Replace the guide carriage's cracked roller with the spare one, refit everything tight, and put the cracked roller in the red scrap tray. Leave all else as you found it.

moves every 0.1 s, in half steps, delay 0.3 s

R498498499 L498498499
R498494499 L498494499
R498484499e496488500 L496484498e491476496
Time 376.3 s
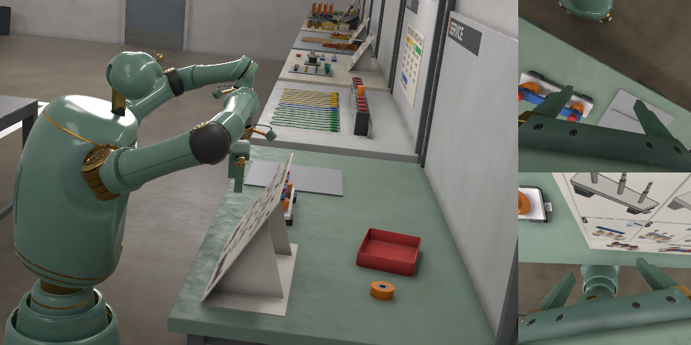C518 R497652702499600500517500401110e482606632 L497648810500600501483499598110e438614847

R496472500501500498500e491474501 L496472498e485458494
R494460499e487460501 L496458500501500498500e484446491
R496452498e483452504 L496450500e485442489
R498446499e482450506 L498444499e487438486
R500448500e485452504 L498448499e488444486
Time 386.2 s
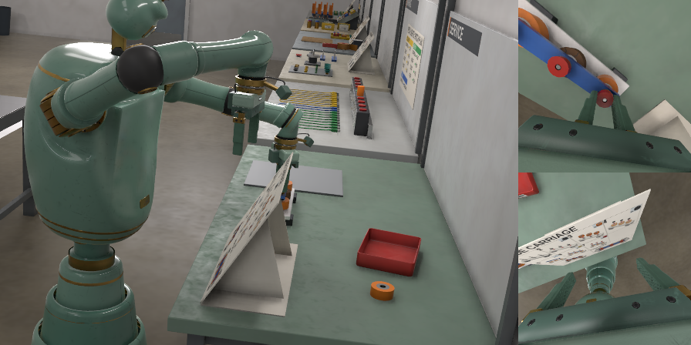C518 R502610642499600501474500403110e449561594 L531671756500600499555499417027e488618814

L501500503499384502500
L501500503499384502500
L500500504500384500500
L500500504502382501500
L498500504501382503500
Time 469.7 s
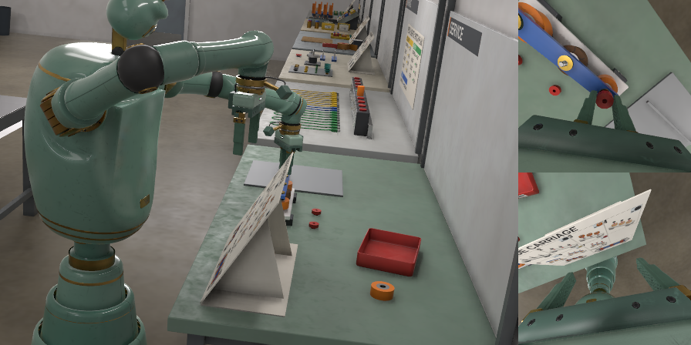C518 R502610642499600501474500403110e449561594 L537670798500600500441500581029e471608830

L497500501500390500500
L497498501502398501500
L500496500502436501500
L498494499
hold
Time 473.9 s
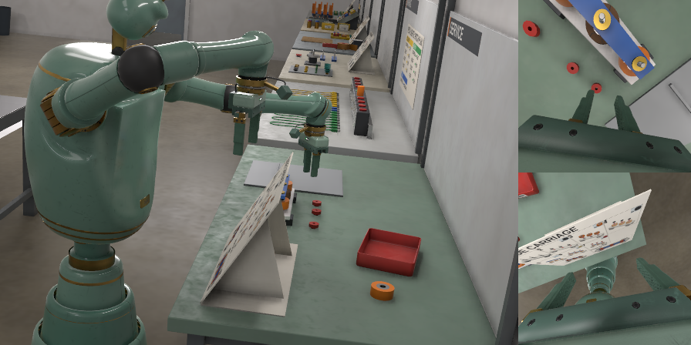C518 R502610642499600501474500403110e449561594 L551665796501600501471499596038e482615820

L462540508499528502500
L488540502
L498532499
L501522498
L500510500
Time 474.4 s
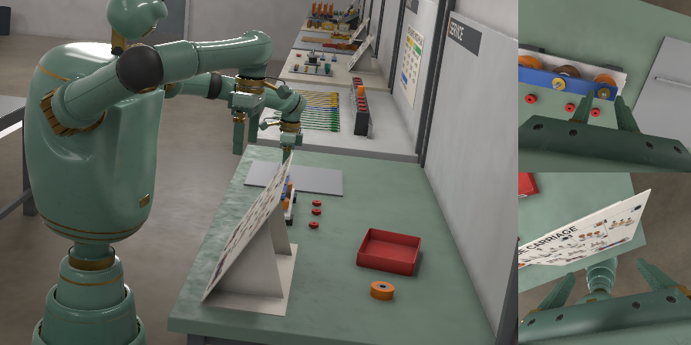C518 R502610642499600501474500403110e449561594 L536670798501600501510499600038e470611830

hold
hold
L498502499500500500474
hold
hold
hold
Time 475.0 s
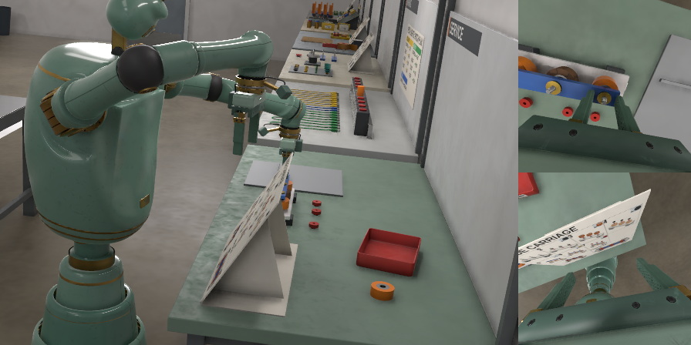C518 R502610642499600501474500403110e449561594 L536673798500600500509499600038e471612829

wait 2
L500502500
L500494500
L499482502
L500466500
L502458501
L518460510
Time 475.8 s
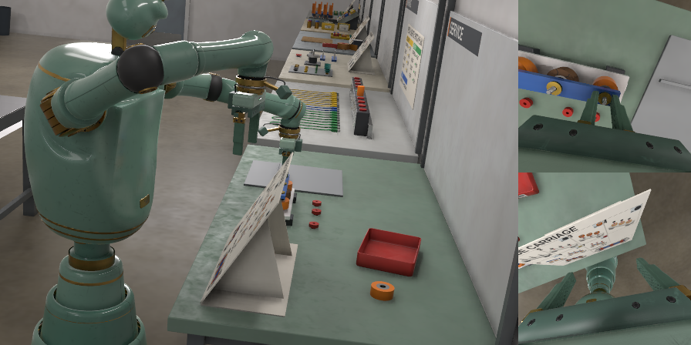C518 R502610642499600500474500403110e449561594 L536672798500600500510500600023e471611829

L538470523
L559496534
L572526539
L573550538
L566568535
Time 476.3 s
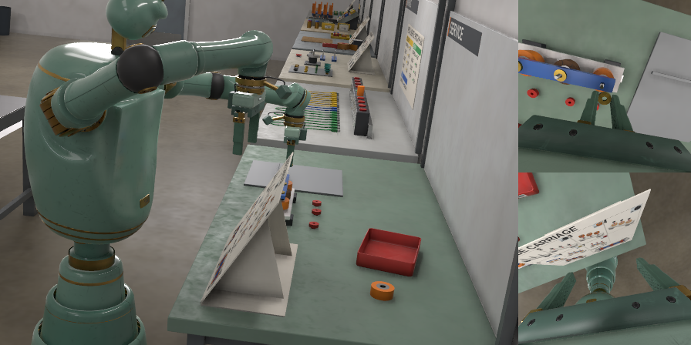C518 R502610642499600500474500403110e449561594 L542663801500600500510500600023e476612826

L549584527
L533590519
L519584512
L508568508
L502548505
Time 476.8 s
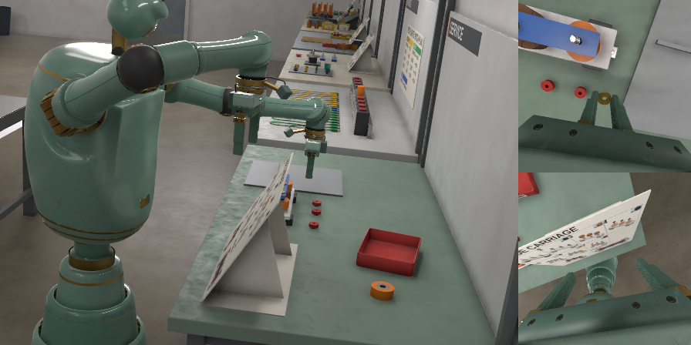C518 R502610642499600500474500403110e449561594 L559681810499600500509501600023e487623812

L498528504
L498512504
hold
hold
hold
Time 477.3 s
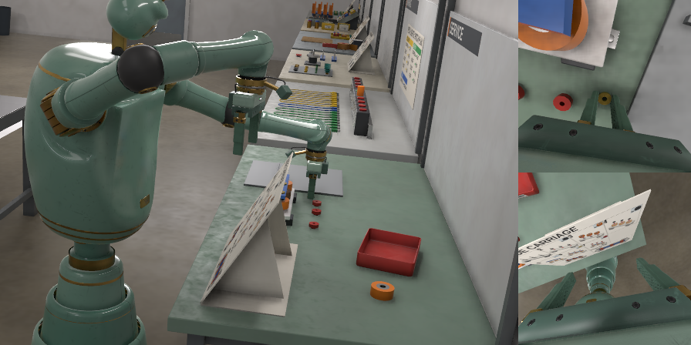C518 R502610642499600500474500403110e449561594 L561694812500600500509500600023e489627808

L498500499500500500515
hold
hold
hold
L500492500
L500480500
